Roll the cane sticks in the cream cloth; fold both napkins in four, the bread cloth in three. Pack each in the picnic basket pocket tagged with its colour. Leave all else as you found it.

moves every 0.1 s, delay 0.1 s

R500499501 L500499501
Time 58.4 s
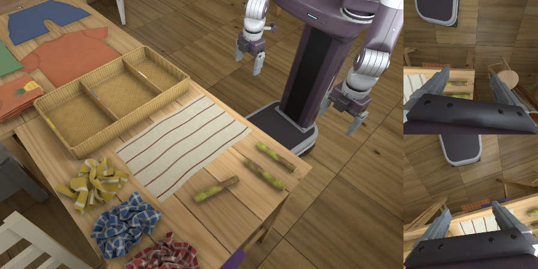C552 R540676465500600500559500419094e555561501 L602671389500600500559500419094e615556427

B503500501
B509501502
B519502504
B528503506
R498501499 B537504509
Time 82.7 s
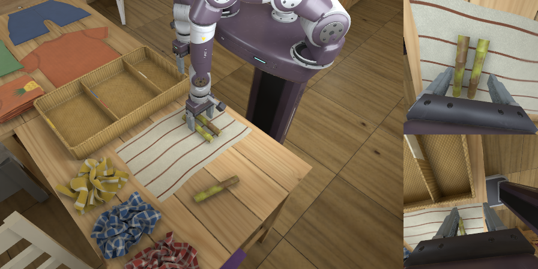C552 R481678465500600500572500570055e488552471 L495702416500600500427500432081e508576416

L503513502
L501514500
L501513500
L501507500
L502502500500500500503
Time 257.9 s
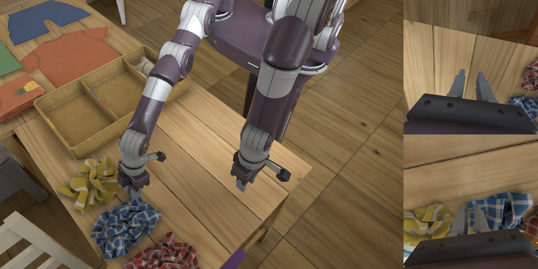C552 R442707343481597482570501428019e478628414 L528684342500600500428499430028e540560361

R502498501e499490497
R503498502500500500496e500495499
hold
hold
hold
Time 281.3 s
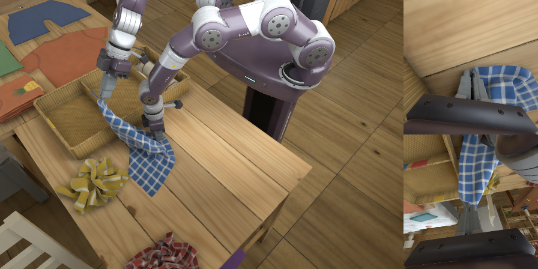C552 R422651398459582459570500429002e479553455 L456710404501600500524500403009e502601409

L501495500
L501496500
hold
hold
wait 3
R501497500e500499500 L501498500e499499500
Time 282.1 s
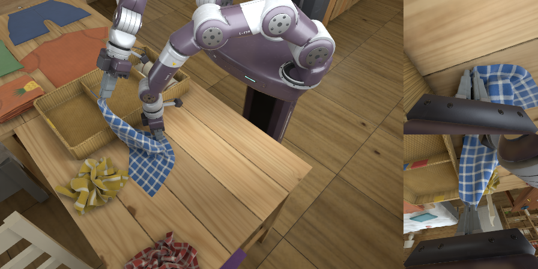C552 R422651398459582459570500429002e479553455 L456709404501600500524500403009e503600409

R501492500e499493499 L501492500e498493499
R502483500e500485500 L502484500e500486500
R502476500e500478500 L501477500e501480500
R502475500e499476499 L501475501e500478500
R501475500e499476499 L501474500e500476500
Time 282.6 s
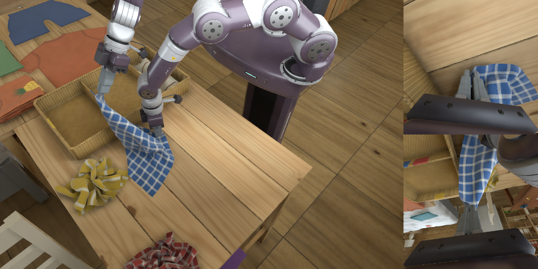C552 R422645398459582459570500429002e479547455 L456703404501600500524500403009e503594409

R501479500e499480499 L501479500e499479499
R501485500e499486499 L501485500e498485499
hold
Re499499499 Le499499499
hold
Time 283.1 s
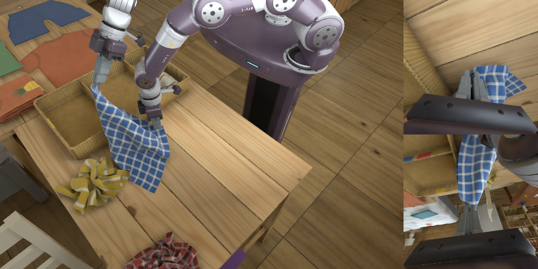C552 R422636398459582459570500429002e479538455 L456694404501600500524500403009e502584409

hold
hold
hold
hold
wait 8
Re501502501
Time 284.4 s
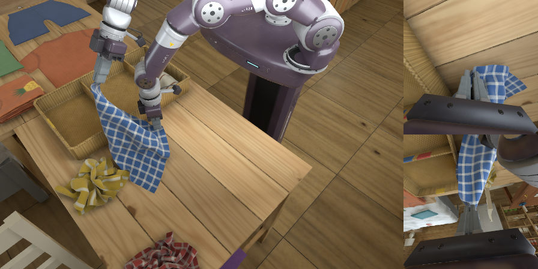C552 R422636398459582459570500429002e479538455 L456694404501600500524500403009e502584409

Re501502501
R502498501500501500500e501501501 L503497499
R504498501499502498500e501499500 L505494498500501500500
R507499502499504496500e502499502 L507489495499503500500
R510499503498506494500e502498501 L510484492499505501500
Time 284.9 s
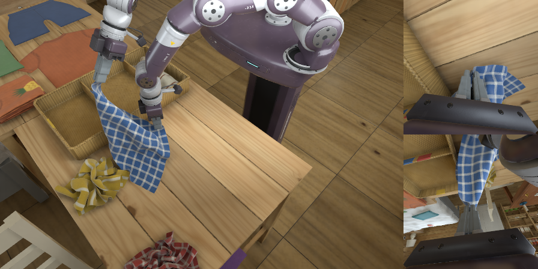C552 R423636399460582460568498427002e479538456 L457692403501600500523500403009e503583409

R514499504498508491500 L514479490499507501500
R515498504497510490500 L517475488498509501500
R516499505497511489500 L518473486498510500500
R516497505497511488500 L518472486498510500500
R516497505497511488500 L518472486498509500500
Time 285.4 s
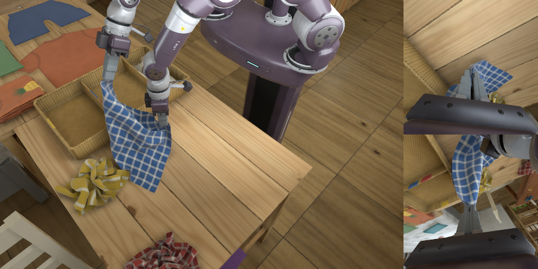C552 R429636401467587462553484417002e481536457 L465680397498600498508498400009e509571406

R515498505497511489500 L518472486498509501500
R515498505497511489500 L518471486498510501500
R516498505497511488500 L518472486498510500500
R516498504497511488500 L519473486498510500500
R515498504497511489500 L519475486498510500500
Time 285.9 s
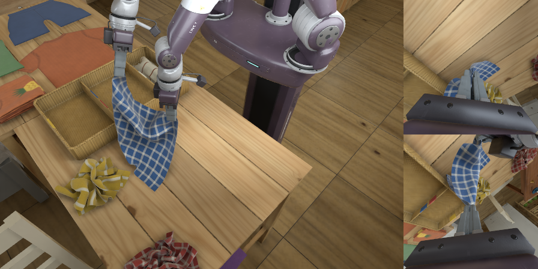C552 R437635404479591463530470409002e484534460 L474666390495600495490494401009e520557404

R515499504497512489500 L519478485498510500500
R516499503497513489500 L519480484497509500500
R516499501496513490500 L519482484497509501500
R516500501496513490500 L520485484497510501500
R516500501497513490500 L521486483496510500500
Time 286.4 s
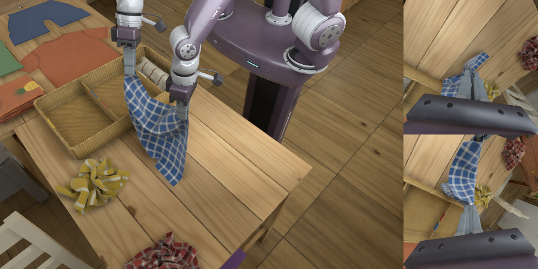C552 R445635405488592461502461408002e486533462 L484655382492599492473490404008e531547402

R516500501497513490500 L521486484496510500500
R516500500497513490500 L521486484496510500500
R516500500497513489500 L521486484496510500500
R516500501496514489500 L521486484496510500500
R515500501496514490500 L520486484497510500500
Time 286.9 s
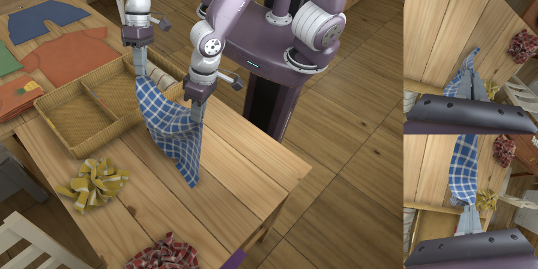C552 R453636405496591459471459413002e487532463 L495648373489599487455483412008e542540402

R515500500497513490500 L520486484497510501500
R516500500497513490500 L520486484496510501500
R516500501497514490500 L520487484496509500500
R516500501496514490500 L520486484496509500500e515490500
R515500501496512490500 L519487485497509500500
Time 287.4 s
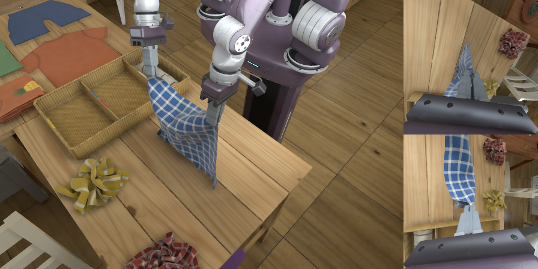C552 R461636405502589454443463427002e490532465 L505641365485597484440478423008e552536402

R513499501497511491500 L517489487497508500500
R510499501498509493500 L513491490497506500500
R507499501499506495500 L509493493498505500500
R504499501499503497500 L506496497
hold
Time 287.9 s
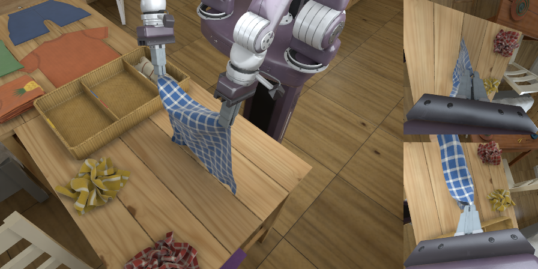C552 R466636406505586450428469439002e491532467 L512636359482597482431474432008e559532403

hold
L500499500
hold
hold
hold
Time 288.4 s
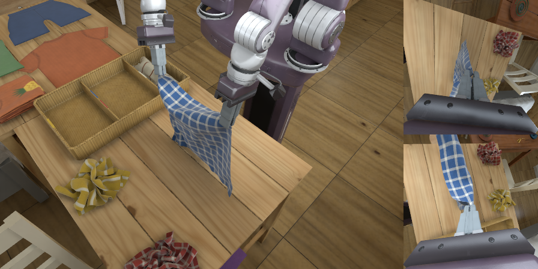C552 R466636406506586449427469439002e491532467 L512636359482597482431474432008e559532403

hold
hold
hold
hold
hold
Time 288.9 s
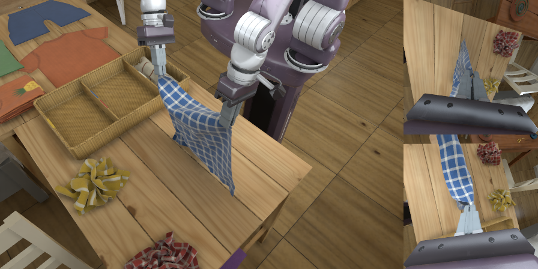C552 R466636406506586449427469439002e491532467 L512636359482597482431474432008e559532403

hold
hold
hold
R501499501 L502499502
R502499502 L503499502
R503498504 L504499502
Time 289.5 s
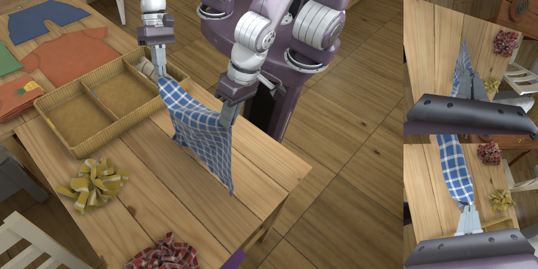C552 R466636406506586449427469439002e491532467 L513636359482597482431474432008e559532403

R504498505501500500500 L505498503
R505497507 L507498504
R505497508501500499500 L508498504
R505497508 L508498504
R505497507501499499500 L508497503500501500500
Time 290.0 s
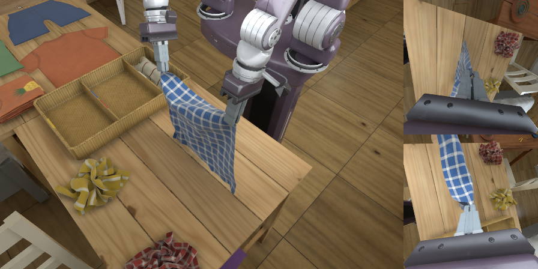C552 R468635409506587450427470439002e493531469 L516636361482597482431474432008e561531405

R505497507 L508498503
R505497508 L508498503
R504497507501500499500 L507498503
R503497506 L506498503
R503498505 L505498503
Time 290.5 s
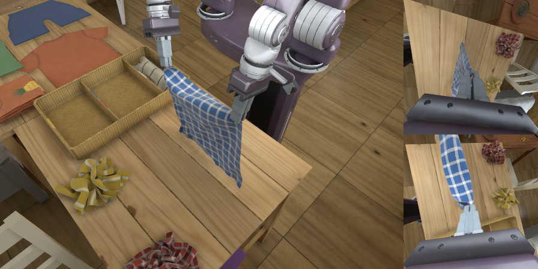C552 R470633412508587452427472437002e495529472 L519635362481597482431474433008e564530408

hold
R501499501 L502499501
hold
hold
hold
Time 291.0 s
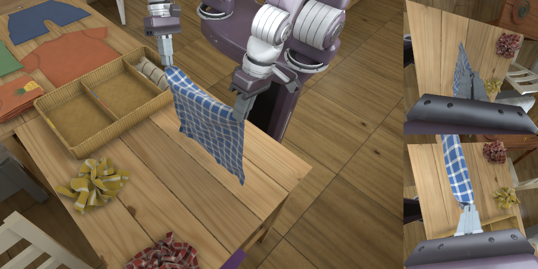C552 R471633413508587452427472437002e496529472 L521634363482597482431474433008e565530409

hold
L500499501499500501500
R500499501
L501500501500500500500
hold
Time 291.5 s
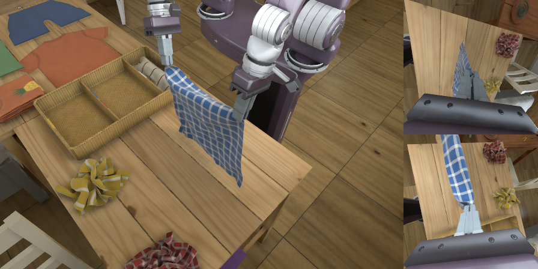C552 R471633413508587452427472437002e496529473 L520634363481596481431473433008e566530409

R500500501 L500499500
L500499500
hold
hold
hold
hold
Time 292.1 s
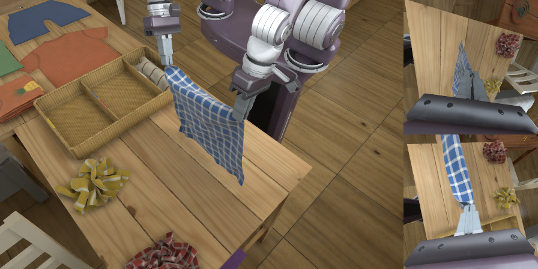C552 R471633413508587452427472437002e496529473 L520634363481596482431474433008e566530409

hold
hold
hold
hold
R500500501499500499500
R500502501499500498500 L501499501
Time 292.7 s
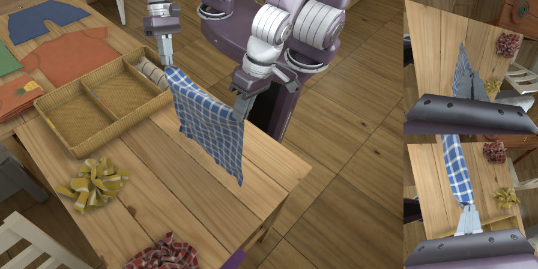C552 R471633413508587452427472437002e496529473 L520634363481596482431474433008e566530409

R501504501498499497500 Le499497499
R501506502498499496500 L501499501
R500508502497499495500e486504493 L501499501
R500509502496499494500 L501498501
R501510502496499493500 L501498501
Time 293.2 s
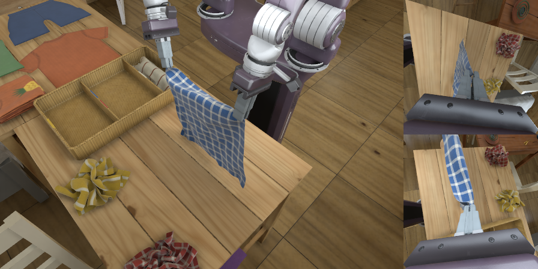C552 R471636414515584448426475437002e492530470 L521634363481596482431474433008e565529409

R501509502496499494500 L501499502
R500509501496499495500 L500499501
R499509500496499495500 L499500499
R496509497497499495500 L496502496
R492509494498499496500 L493504493501500499500
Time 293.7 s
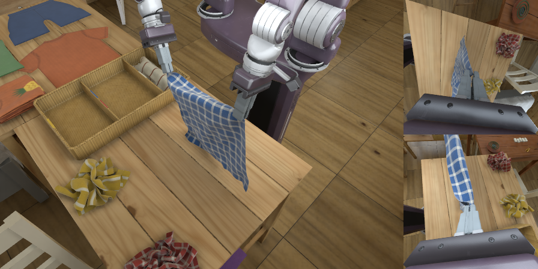C552 R470642414525578443425478437002e483535467 L521634363481596482431474433008e565529409

R490509491 L490506491
R488508490499500499500 L489508489
R488508489 L488508488
R488508488499500499500 L488508488
R487509488 L488509488500500500500
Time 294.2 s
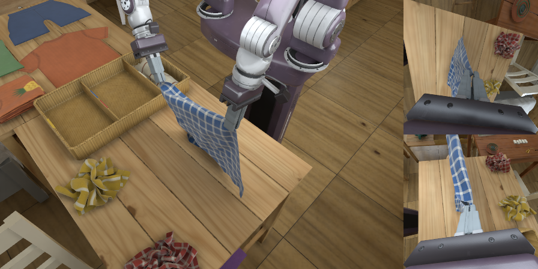C552 R464647409529576442425480437002e474541462 L515638357482597483430475433008e559531402

R487510488 L488510488
R487511488499501500500 L487511488500499500500
R488513488 L487513488
R488514489 L488514488500500500500
R487514489 L488514488
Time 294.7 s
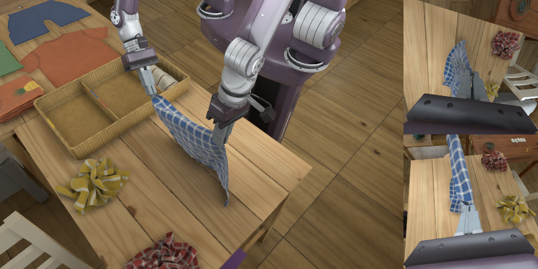C552 R457654401530575441425481437002e467549456 L507645350483597484431476432008e550536393

R487514488 L487514488500500500500
R487515488 L487514488
R487515488 L487514488500500500500
R487515488 L487515488
R487515488 L487515488500500500500
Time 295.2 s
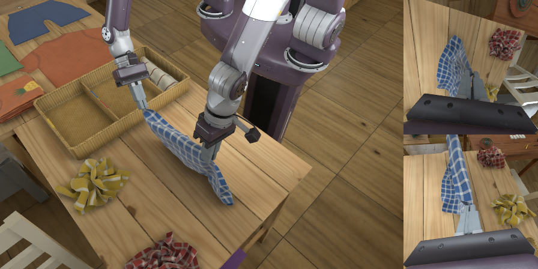C552 R450662394530575441425481437002e460558450 L500653343484598485430478432008e542543385

R487515488 L488515488
R487514488 L488515488
R487514488 L488514488500500500500
R487514488 L487514488
R488514489 L487514488
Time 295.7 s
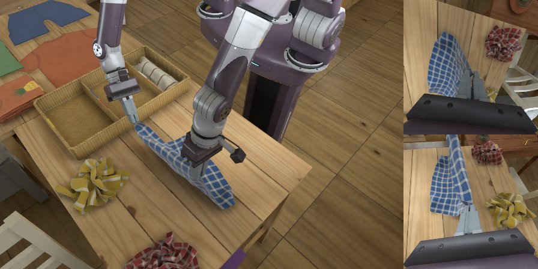C552 R443671387530575441425481437002e455568445 L493662336485598485430479432008e535552378

R488513489 L488513489500500500500
R488512489 L489512489
R489510489 L489510489
R489508490 L490508490
R491505492 L492506492
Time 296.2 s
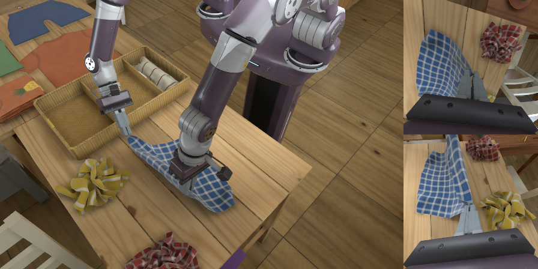C552 R436678381530575441425481437002e451577441 L486669329485598486430480432008e529561372

R493504494 L493504494
R496502496 L495502496
R498501498 L497501497
R499500499
hold
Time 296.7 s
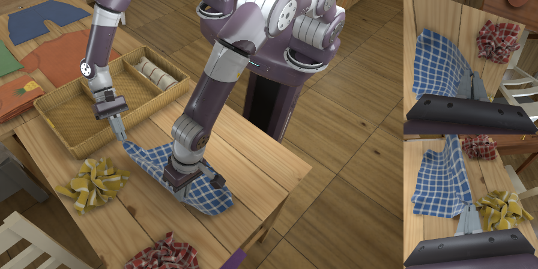C552 R433680378530575441425480437002e450582439 L483671326485598486430479432008e527566370

hold
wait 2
R503500502500498501500 L502500501499500500500
R505501503499496502500 L504502501498500501500
R508502504498494504500 L506505502498501502500
R511503506497492506500 L509507503497501502500
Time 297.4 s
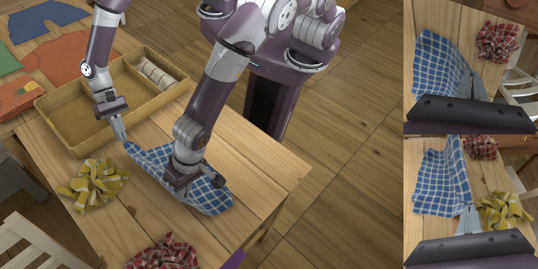C552 R434680378530575441427479435002e450582439 L484672326485598484430478432008e527566370

R515504507496490508500 L511508503496501502500
R517506508496488509500 L513510503496502503500
R518506508496488509500 L513511502495502503500
R518506508495487509500 L513512503495502503500
R517505508496487509500 L512511504495502503500
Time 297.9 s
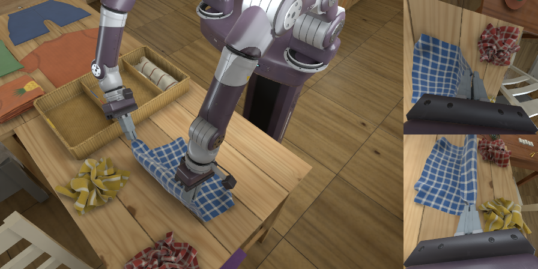C552 R441683382530575441444464425002e452581440 L489677327480595478429470436008e530566370

R516505509496487509500 L513510504495502503500
R516505509496487509500 L513510504495501503500
R516506508496487509500 L514510504495501503500
R516506508496487509500 L515509504495501502500
R516506508497487509500 L515509505494502502500
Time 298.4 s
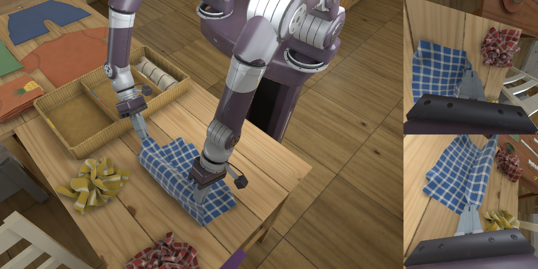C552 R449686386531576443471450418002e455581440 L496683329474592470429461441002e532568370

R516506508497486509500 L515509506494502502500
R515506507497486509500 L515509506495501502500
R515506507497487508500 L515510505495501502500
R516506508497487508500 L514510506494501502500
R515506507497487508500 L515510507494501502500
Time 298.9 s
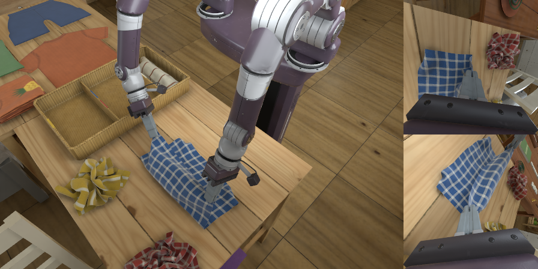C552 R457690390533577446500443418002e459582440 L503689332470587462429453448002e534572370

R515508507497486509500 L515511507495501502500
R515509508497486509500 L515512508495500502500
R515510508497487508500 L516512508495500502500
R514509507498488507500 L514511508495500502500
R512507506498490506500 L512510507495500502500
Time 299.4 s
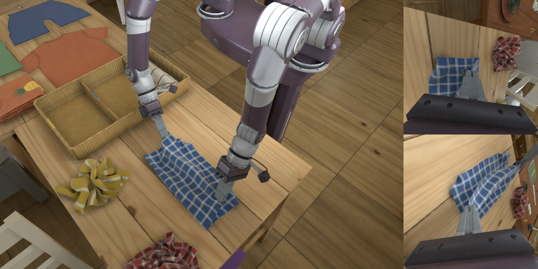C552 R465695394534579449529440425002e463584440 L511695335466582454430445453002e536579369

R509505505499492504500 L509507505
R506503504499495503500 L506504503498500500500
hold
hold
hold
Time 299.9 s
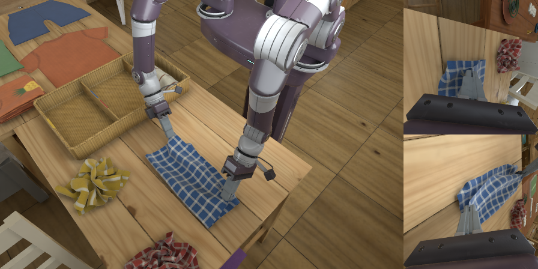C552 R469698396534581451542441431002e465586440 L515699338465579450431442456002e536584368

hold
R502500501 L501500501
R503501502 L502501501
R505502503 L503502501
R506503504 L503502501
R508505505 L503503501
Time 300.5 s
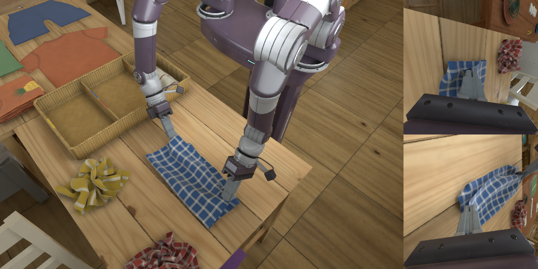C552 R470699396534581451542441431002e465586440 L516700338465579450431442456002e537585368

R509506506 L504504501
R508506506 L505505502
R508507506 L505506502
R507507505 L504507502
R507508504 L504508501
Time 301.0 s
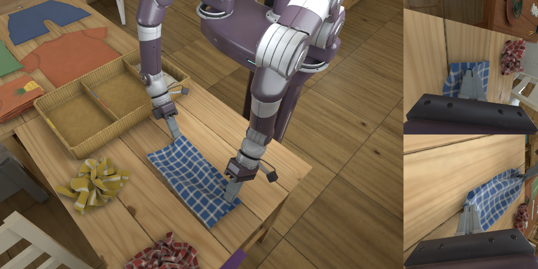C552 R474703399534581451542441431002e467589441 L517703338465579450431442456002e537587367

R505508503 L503507501
R504507503 L503506501
R503505503 L502504501
R502503502 L501502501
R502501501
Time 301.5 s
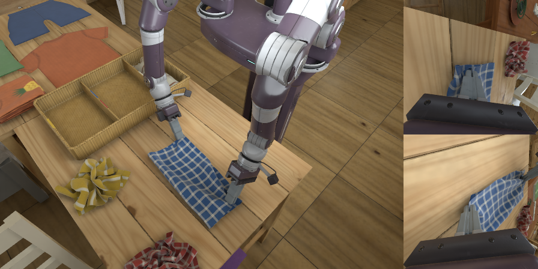C552 R476706400534581451542441431002e468593441 L519707338465579450431442456002e538591366

L501500501
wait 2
R500499501 L500499501
R500499501500500500514 L500499501500500501505
R500499501500500500505
R501499501500500500507 L501499501500500500510
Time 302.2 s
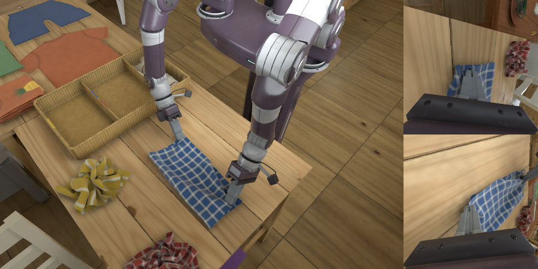C552 R476707400534581451542441431004e468593441 L519707338465579450431442456005e538592365

hold
hold
R500499500
R500499500500500500508 L500499501500500500510
L500498501
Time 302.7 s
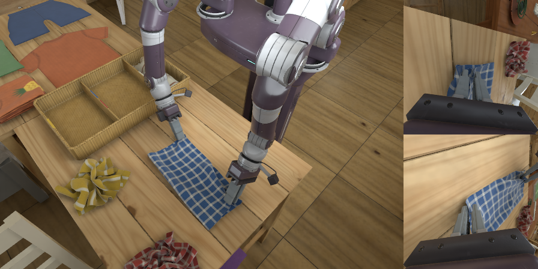C552 R476706400534581451542441431011e468593441 L519707338465579450431442456015e538592365

R500499502500500500505 L501498501500500500505
R499499503 L502499502
R498498504 L504499504
R496497506 L507498506
R495497508 L509498508
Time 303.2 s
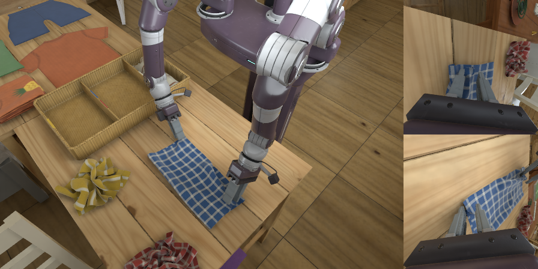C552 R476706401534581452542441431024e467593441 L519707339465579451431442456029e538592365

R494497508 L509499509
R494496508 L510499509
R494494508 L510496509
R495491508 L509492509
R496484507 L509485509
